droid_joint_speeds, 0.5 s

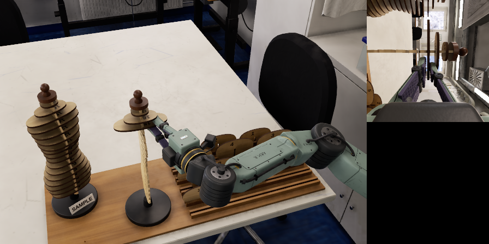R joints -67 111 -85 75 18 -97 -10, 227 734 346, 68 74 0, 0 0 100, 8. Torso joints 617. Base. Camera -487 493 950, 76 18 -62, 23 -97 0

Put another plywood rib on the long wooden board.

[0.00, 0.00, 0.00, 0.00, 0.00, 0.00, 0.00, 1.00, 0.001, 0.000, 0.000, 0.000]
